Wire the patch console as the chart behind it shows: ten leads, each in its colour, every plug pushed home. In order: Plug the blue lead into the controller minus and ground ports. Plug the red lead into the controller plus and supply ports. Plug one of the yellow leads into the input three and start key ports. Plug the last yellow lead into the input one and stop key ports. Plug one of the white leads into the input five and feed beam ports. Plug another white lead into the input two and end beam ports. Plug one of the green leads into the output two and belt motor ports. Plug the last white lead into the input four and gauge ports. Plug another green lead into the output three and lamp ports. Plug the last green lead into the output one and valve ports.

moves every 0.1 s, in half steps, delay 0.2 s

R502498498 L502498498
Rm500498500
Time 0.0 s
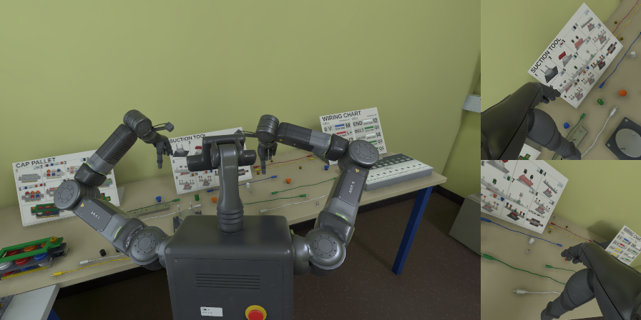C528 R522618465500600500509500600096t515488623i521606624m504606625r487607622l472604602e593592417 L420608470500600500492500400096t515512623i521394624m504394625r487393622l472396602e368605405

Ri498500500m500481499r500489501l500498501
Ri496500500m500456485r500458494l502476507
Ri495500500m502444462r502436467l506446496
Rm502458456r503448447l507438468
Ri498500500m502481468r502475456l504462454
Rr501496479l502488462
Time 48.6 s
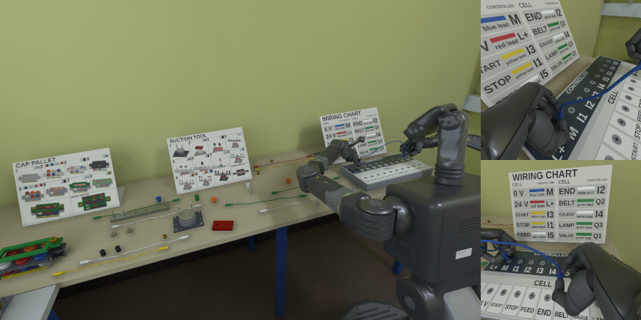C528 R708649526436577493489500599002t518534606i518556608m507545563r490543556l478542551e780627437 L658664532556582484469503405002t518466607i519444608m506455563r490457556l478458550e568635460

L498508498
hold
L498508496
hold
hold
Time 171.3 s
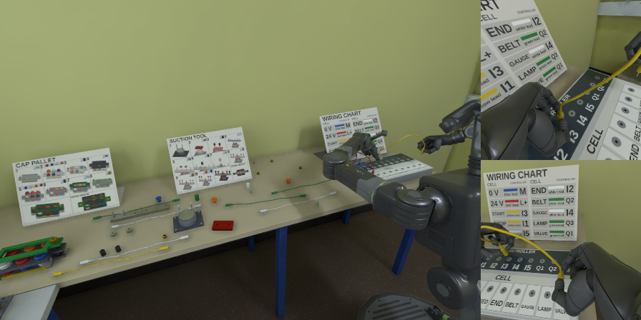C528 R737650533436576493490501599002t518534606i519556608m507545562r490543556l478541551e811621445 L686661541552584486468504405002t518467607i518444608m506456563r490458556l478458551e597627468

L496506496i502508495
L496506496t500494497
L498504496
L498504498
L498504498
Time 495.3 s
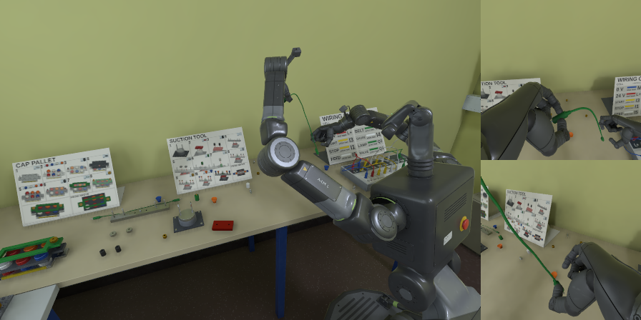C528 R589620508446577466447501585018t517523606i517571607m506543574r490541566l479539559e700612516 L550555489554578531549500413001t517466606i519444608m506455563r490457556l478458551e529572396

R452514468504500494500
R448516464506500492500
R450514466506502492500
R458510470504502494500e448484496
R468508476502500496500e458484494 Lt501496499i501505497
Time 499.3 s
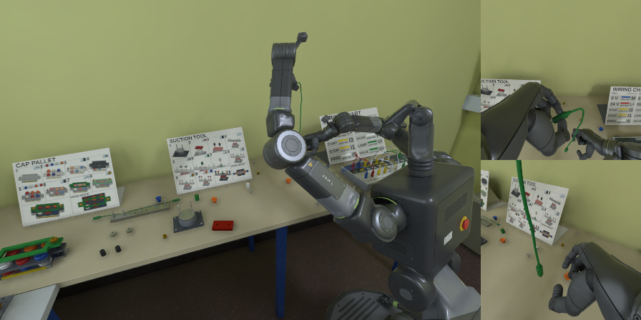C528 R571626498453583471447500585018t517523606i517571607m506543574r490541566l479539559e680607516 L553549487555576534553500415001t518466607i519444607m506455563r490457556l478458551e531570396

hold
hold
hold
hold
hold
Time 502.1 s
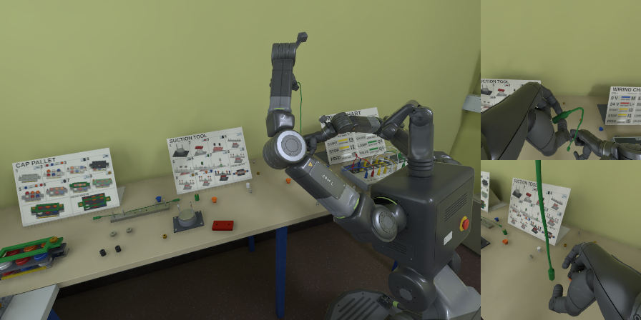C528 R568626496452582470448501585018t517523606i517571607m506543574r490541566l479539559e677607516 L553549487555576534553500415001t518466607i519444608m506455563r490457556l478458551e531570396

R498498498
R494498496502500500500
R492498494
R490498492502500500500
R488498490
R490498490
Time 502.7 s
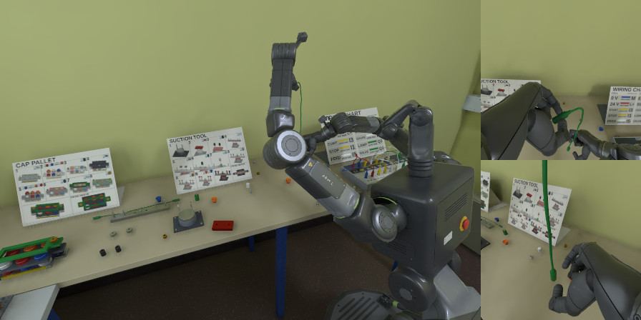C528 R567626496452583470448501585018t517523606i517571607m506543574r490541566l479539559e675607516 L553549487555576534553500415001t518466607i519444608m506455563r490457556l478458551e531570396

R496498494
R500498498
hold
hold
hold
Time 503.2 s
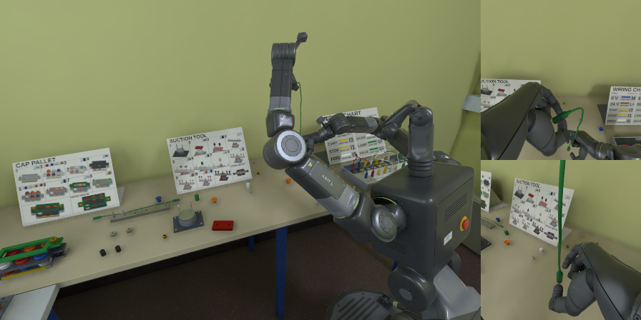C528 R565626494452583471448500585018t517523606i517571607m506543574r490541566l479539559e673606515 L553549487555576534553500415001t518466607i519444608m506455563r490457556l478458551e531570396

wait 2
R500498498t500502500i500497500
R498498496t500504500i500495500
hold
Rt500503500i500495500
Ri500495500
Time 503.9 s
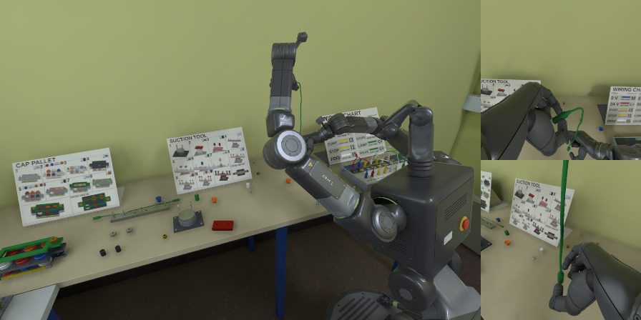C528 R564626494452583471448500585014t517526606i517567608m506543574r490541566l479539559e672606515 L553549487555576534553500415001t518466607i519444608m506455563r490457556l478458551e531570396

Rt501502500i501495500
Rt501502500i501495500
Rt500503500i500495500
Rt500504500i500495500
Rt500504500i501495500
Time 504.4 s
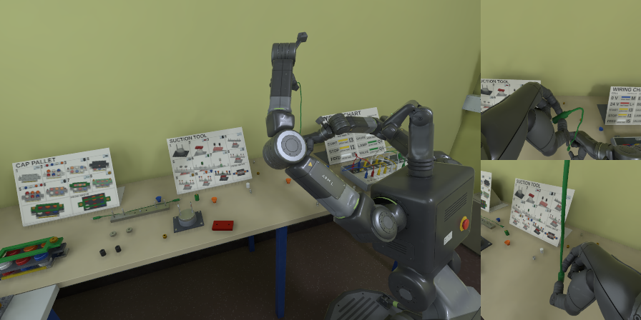C528 R564626494452583471448500585007t518530606i518561608m506543574r490541566l479539559e672606515 L553549487555576534553500415001t518466607i519444608m506455563r490457556l478458551e531570396

Rt500504500i501495500
Rt500500501i500499499
Rt500501499i500497498m500500499r500500499
Rt501504497i501495496m500500497r500500497l500500497
Rt501507496i501494496l501500497
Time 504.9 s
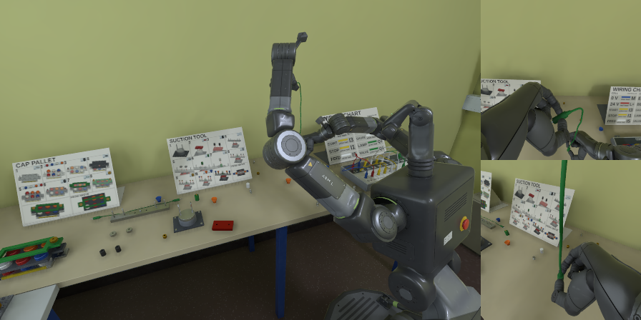C528 R564626494452583471448500585003t517532607i519557608m506543574r490541566l479539559e672606515 L553549487555576534553500415001t518466607i519444608m506455563r490457556l478458551e531570396

Rm500500497r499500497
Rt500506497i501492496m500500497r499500497l501501497
Rm500500497 Lt501494497
Rm500500497r500500497
Rm500500497r500501497l500500498
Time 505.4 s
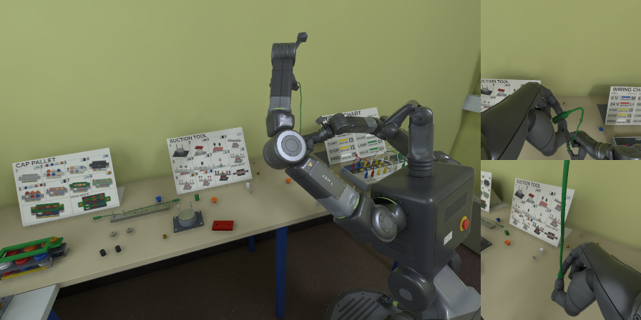C528 R564626494452583471448500585001t518534606i518556608m506543570r490541562l479540555e672606515 L553549487555576534553500415001t518466607i519444608m506455563r490457556l478458551e531570396

hold
Rm500500497r500501497l500500498
hold
hold
Rm500501498r500501499l500501499
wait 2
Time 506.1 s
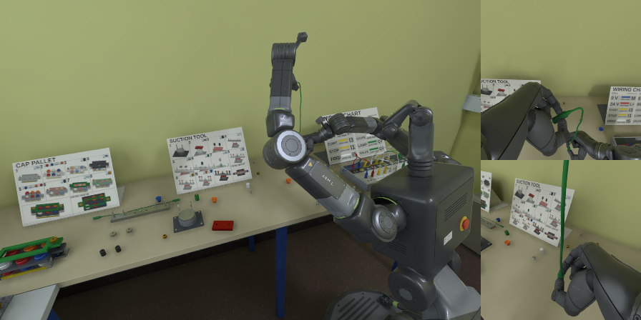C528 R564626494452583471448500585001t518534606i518556608m506544565r490542557l479540552e672606515 L553549487555576534553500415001t518466607i519444608m506455563r490457556l478458551e531570396

R512476506 L502522498
R524452512t499505498i501493497r500501499l500501499 L502548496
R534430518t499504498 L500572496e462540468
R540418522t500504498i501494497 L500584496502500500500e460546464
R542410526 L500592496e460550466
R542410526 L500594496e466548470
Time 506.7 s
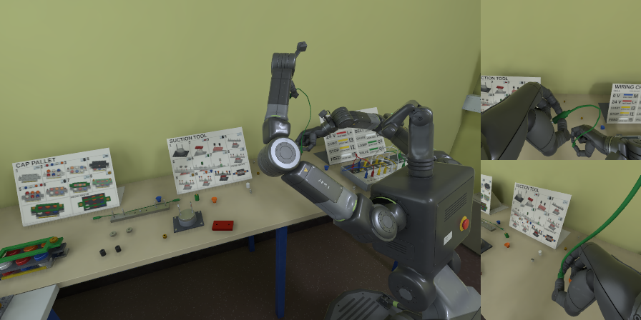C528 R568618496452583471448500585001t517534606i518556609m506545563r490543556l478542551e675603515 L553558487555576534553500415001t518466606i519444608m506455563r490457556l478458551e526575393

R536406520 L504594500
R530404516502498496500 L508596502500500498500
R520400510506498492500 L514592506502500496500
R512400504508500488500 L518590510504500494500
R502398498510500486500 L524590514504500494500e486532488
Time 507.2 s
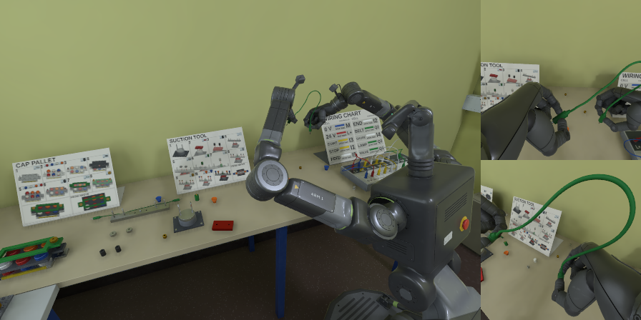C528 R578594502453583471447500585001t518534606i518556609m506545563r490543556l478542550e681593512 L553584487555576535553500415001t518466606i519444608m506455563r490457556l478458551e517588385

R496398494512500484500 L530588518506500492500
R490398492512500482500 L536584520506500492500
R486402490512500482500 L538584522506500492500t500495497
R488416490512502484500 L534570520506500492500
R492436492510502488500 L526552514504500494500
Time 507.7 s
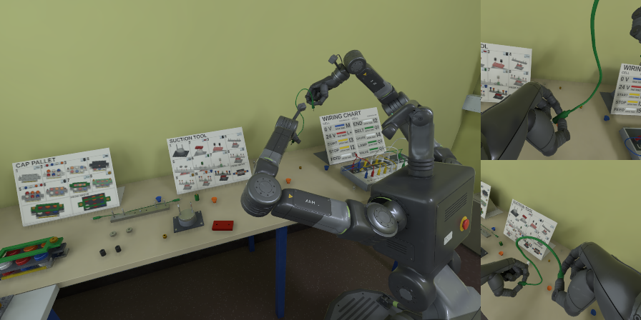C528 R578568502466591478447501585001t518534606i518556609m506545563r490543556l478542550e669574500 L560608491560571538553500415001t518466606i519444608m506455563r490457556l478458551e513598383

R498460496 L518528508502500496500
hold
hold
hold
hold
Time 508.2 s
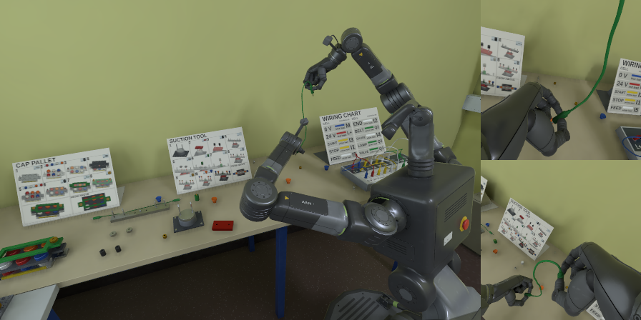C528 R576554501474595483447501585001t518534606i518556609m506545563r490543556l478542550e658564485 L565619494564566540553500415001t518466606i519444608m506455563r490457556l478458551e512602385

hold
Lt500498499i500502499
Lt500501500i500501500
Li500499500
Lt500502500i500498500
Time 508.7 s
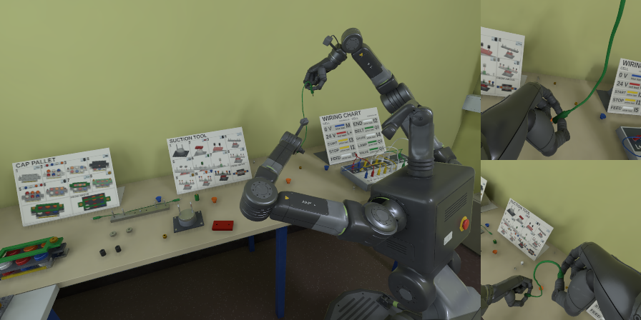C528 R576554501474595484448500585001t518534606i518556609m506545563r490543556l478542550e658564485 L565619494564566540553500415001t518466606i519443608m506455563r490457556l478458551e512602385

Lt500502500
R504498498 Lt500503500i500497499
Lt500508500i499491500m500501504r500501504l501502502
Lt499509501i498489500m500501506l501503503
Lt499506501m500500506r500502507l500502505
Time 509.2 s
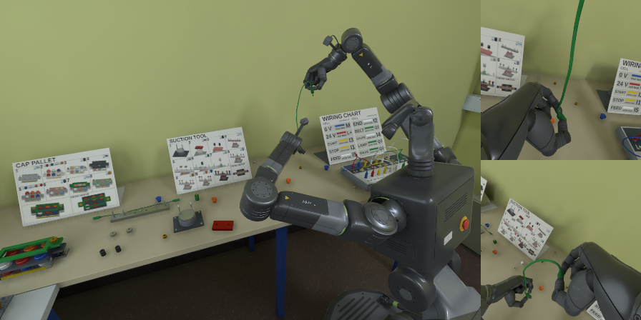C528 R576554501474595484448500585001t518534606i518556609m506545563r490543556l478542550e658564485 L565619494564566540553500415005t518469606i518441608m506455563r490457556l478458551e512602385

Lt499502500i499495500m500500506r500500504
Lm500500506r500499503l500500503
Lr500500502
Ll501500502
hold
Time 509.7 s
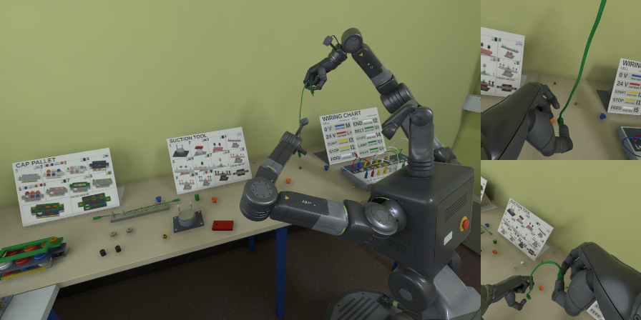C528 R576555501474595484448500585001t518534606i518556609m506545563r490543556l478542550e658564486 L565619494564566540553500415019t517477607i517430608m506456572r490458563l478461556e512602385

L502500500r500501501l500500502
L500504498r500501501
L496512496500500502500r500501501l500500501
L496520494r500500501
L496524496498500502500e500502494
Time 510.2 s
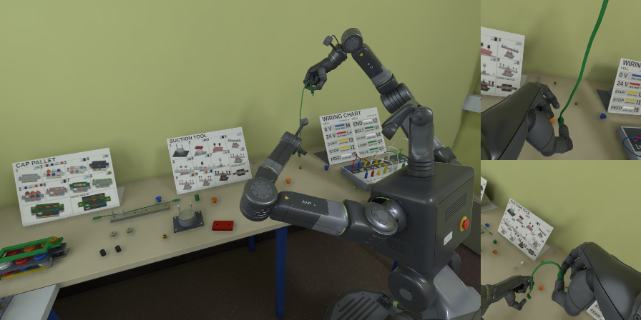C528 R576554501474595484448500585001t518534606i518556609m506545563r490543556l478542550e658564486 L565620494563566540553500415019t517477607i517429608m506456574r490459565l478461559e512602385

L494528496
L496520496
L500510498
hold
hold
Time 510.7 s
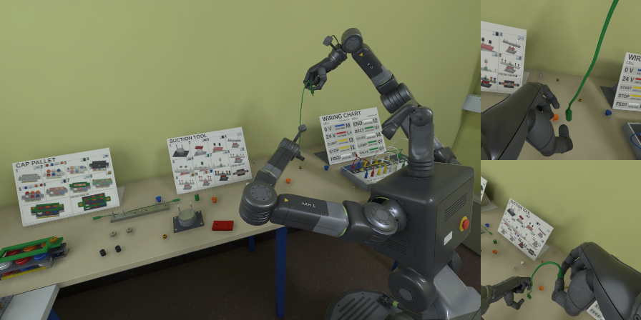C528 R576555501474595484448500585001t518534606i518556609m506545563r490543556l478542550e658564485 L563626493563568539553500415019t517477607i517429608m506456574r490460566l479461559e511604383

Rt500503498
hold
hold
hold
L506496500504500498500
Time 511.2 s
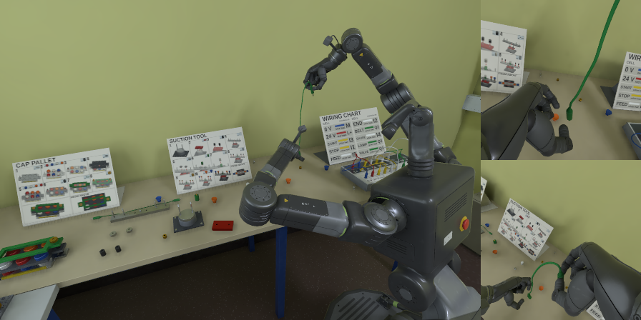C528 R576554501474595484448500585002t518534606i518556609m506545563r490543556l478542550e658564485 L563627494563568539553500415019t517477607i517429608m506456574r490460566l479461559e511604383

L508494502506500496500
L510492502506500496500
L512492504
L514492506502500498500
L514494508
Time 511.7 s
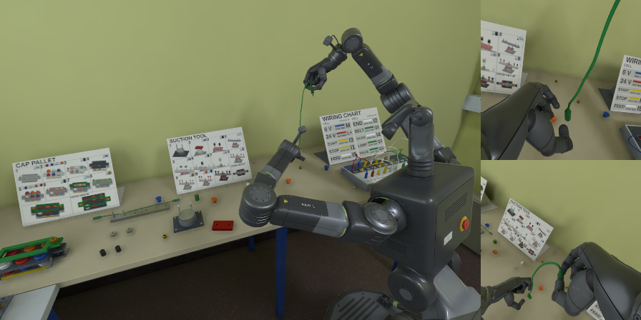C528 R576555501474595484448500585002t518534606i518556609m506545563r490543556l478542550e658564485 L564626494564564541553502415019t517477607i517429608m506456574r490460566l479461559e511605383

hold
hold
hold
L506496500t501497500i501503500
L508496502t501495500i501505500
L508496502i501505500
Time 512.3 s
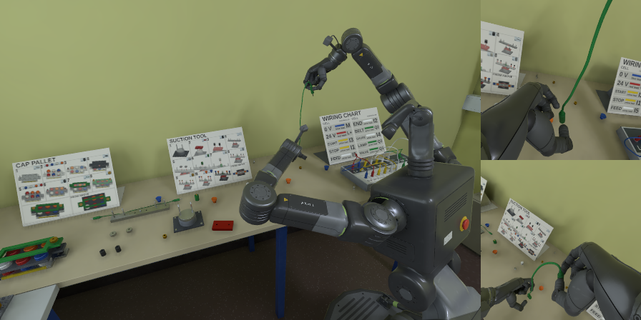C528 R576555501474595484448500585002t518534606i518556609m506545563r490543556l478542550e658564485 L566625495565564542553502415019t517477607i517429608m506456574r490460566l479461559e511605385

Li500505500
Li500505500
Lt500499500i500505500
Lt500498500i501505500
Lt500496500i501505500
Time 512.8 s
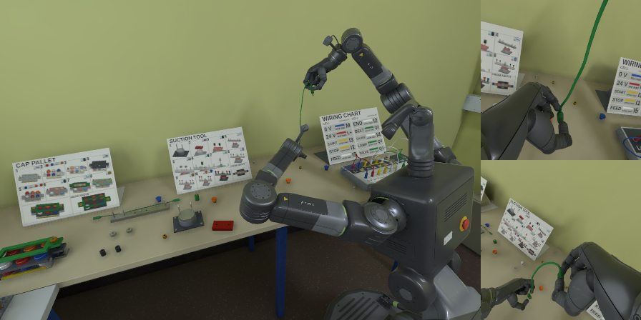C528 R576555501474595484448500585002t518534606i518556609m506545563r490543556l478542550e658564485 L566625496565564542553502415010t517472607i518436608m506456574r490460566l479461559e511604385

Lt500496500i501505500
Lt500496500i500505500
Lt500497500i500505500
Lt500500499i500502499
Lt501497498i501504497m500500498r500500498l500500498
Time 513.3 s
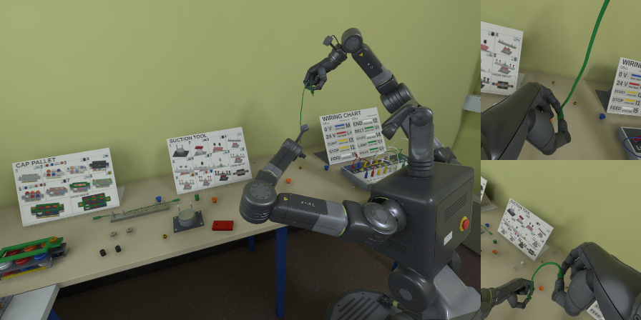C528 R576555501474595484448500585002t518534606i518556609m506545563r490543556l478542550e658564485 L566625496565564542553502415002t517467607i518443609m506456574r490460566l479461559e511604385

Lt501494496i501506495m500500497r500500497l501500497
Lm500500497
Lt500493497i501508496m500500497r500500497l501499497
Lm500500497r500500497
Lm500500497l500500498
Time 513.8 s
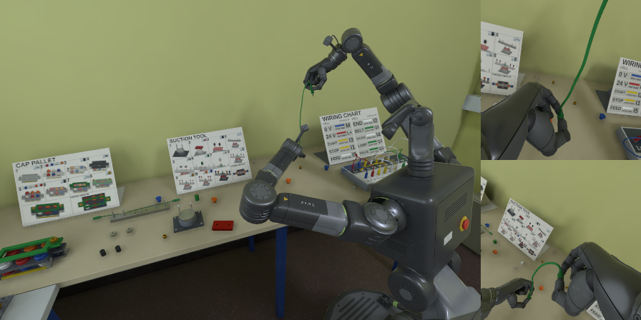C528 R576554501474595484448500585002t518534606i518556609m506545563r490543556l478542550e658564485 L566625496565564542553502415001t518466606i519444608m507456571r490460563l479461557e511604385

Lm500500497r500500497l500500498
hold
R506502500 L502496498m500500497r500499497l500499498
R516520502498500504500 L502488494500500502500t500494497i501507496m500500497l500499498
R528544504496500508500 L504478486498500504500t500495497
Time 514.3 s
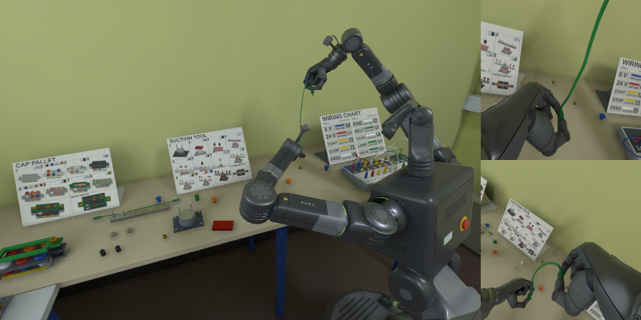C528 R576555501474595484448500585002t518534606i518556609m506545563r490543556l478542550e658564485 L566625496565564542553502415001t518466607i518444608m507456567r491460559l479460553e511604385

R542566508492500512500 L506468480496500506500m500499498r499499498l500499499
R550582506490500514500 L504462476494500508500l500499499
R552590504488500516500 L504458474494500508500r499499499
R548592502488498516500 L506458474494500508500t500496498i501506497r500499499
R544594500490498514500 L512458478494500508500
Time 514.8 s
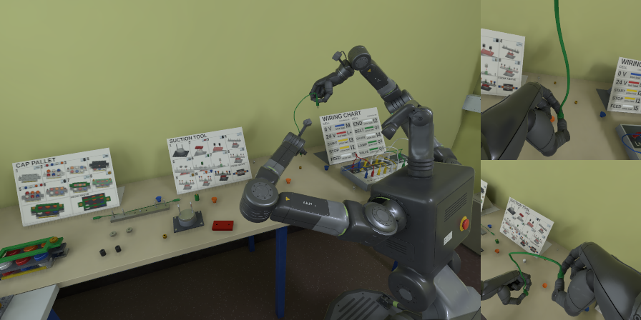C528 R584570502465591479448500585001t518534606i518556609m506545563r490543556l478542550e672574500 L566618491562568540553502415002t518466607i518444608m507455563r490458556l478458551e512602383

R540596498490500514500 L516458482494500508500e510468500
R534598494490500514500e572572527 L522458486496500506500r500499500
R530598490490498512500 L528460490496500506500
R524598488492498512500 L530462492496500506500
R520596486492500510500 L530462492496500506500
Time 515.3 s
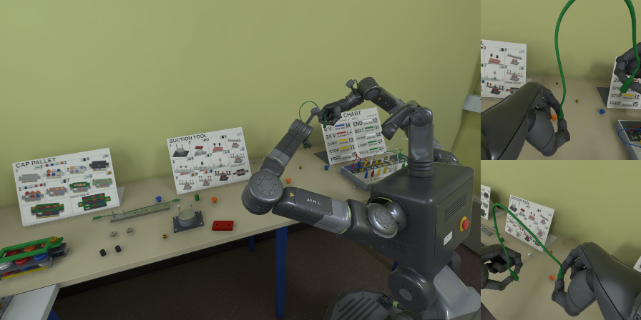C528 R593596501453583471448500585001t518534606i518556609m506545563r490543556l478542550e693595513 L570608486557573537553501415002t517466607i518444609m507455563r490457556l478458551e514595382

R518582486494500508500 L526468494496500504500
R514562488496500508500 L520474496
R508536492 L512486496
hold
hold
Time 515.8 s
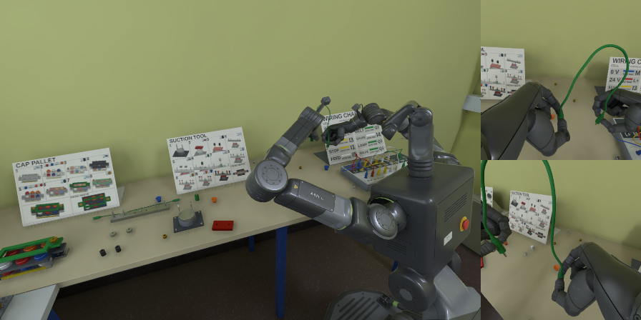C528 R598617498445577467448500585001t518534606i518556609m506545563r490543556l478542550e706610514 L576600485555576535553501415002t517466607i518444609m507455563r490457556l478458551e517588386

L500498498
hold
hold
hold
hold
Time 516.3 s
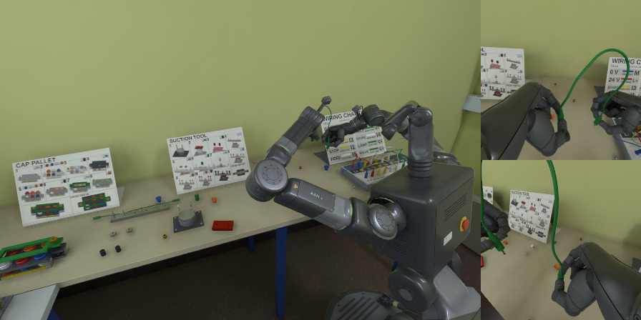C528 R598618498446577467448500585002t518534606i518556609m506545563r490543556l478542550e707611514 L576600485555576535553501415002t517466607i518444609m507455563r490457556l478458551e517588386

B499498498
Rt500503499i502493496 B497490494
B494479487
R510498502 B490468479
B487459472
L508496500 B484451467
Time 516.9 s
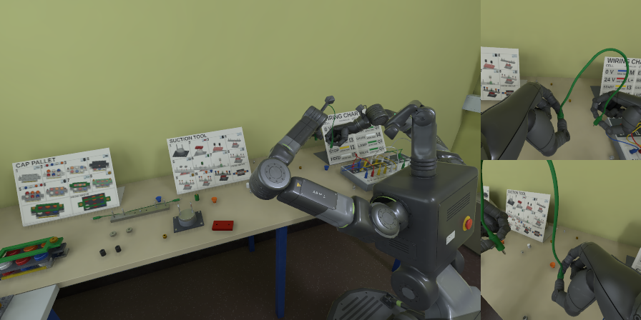C528 R605618500445577468450500586002t518534607i520556609m506545563r490543556l478542550e713611514 L583601488556576533551501414002t517466607i518444609m507455563r490457556l478458551e521588390

B482444463
B480440460
B478437458
B478436457
L506496496500500502500 B479438458
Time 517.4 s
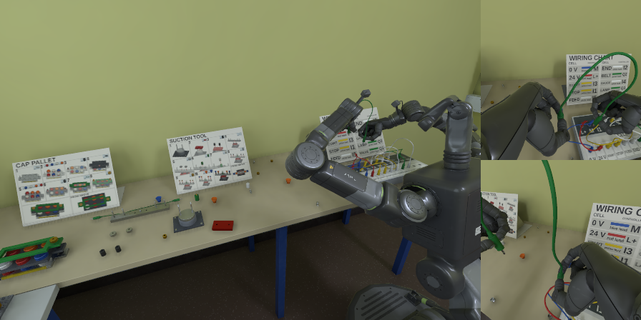C528 R650618511441577476462500592001t518534607i520556608m506545563r490543556l478542550e756611511 L626600502560576526539501408002t517466607i518444609m507455563r490457556l478458551e550588411

L498498498 B480440459
B482445463
B484452468
Li502507496 B487461474
B491470480
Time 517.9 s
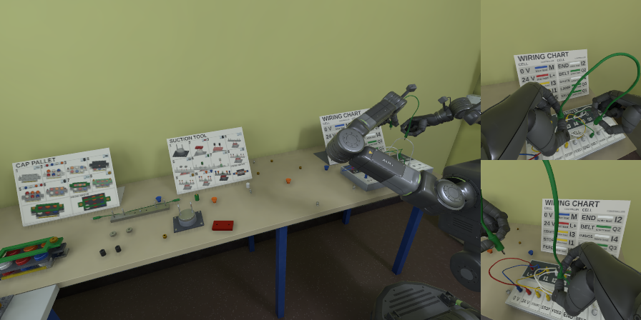C528 R702618516438577485476500597001t518534607i520556608m506545563r490543556l478542550e806611500 L677600510562577516525501403002t517466607i518444609m507455563r490457556l478458551e588588432

B494480487
B497491494
hold
hold
hold
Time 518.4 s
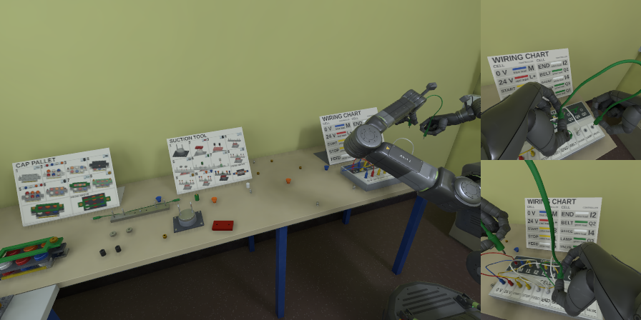C528 R720618516437577488481500598001t517534607i520556608m506545563r490543556l478542550e827611493 L695600511563577513520501402002t517466607i520444609m507455563r490457556l478458551e605588439

hold
hold
Rt501504498i500495496
hold
hold
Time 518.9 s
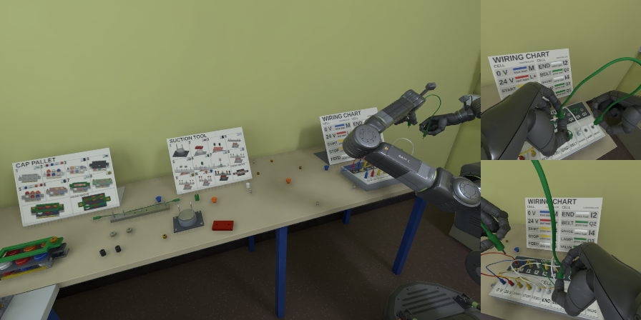C528 R719618516437577488481500598002t518533607i520556608m506545563r490543556l478542550e827611493 L694600511563577513520501402002t517466607i520444609m507455563r490457556l478458551e605588440

hold
hold
hold
hold
hold
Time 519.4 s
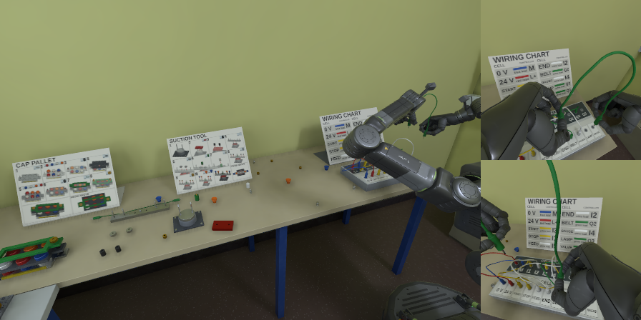C528 R719618516437577488481500598002t518534607i519556608m506545563r490543556l478542550e827611493 L694600511563577513520501402002t517466607i520444609m507455563r490457556l478458551e605588440

R518500508 L516508516500506502500
R540504518500502500500 L534518538500514504500
R560508528 L552528560500520506500
R570508534500502500500 L563532572502524506500
R576508535500502500500 L569536576502526506500e557514582
R574510535500502500500 L567536576502524506500e561514576
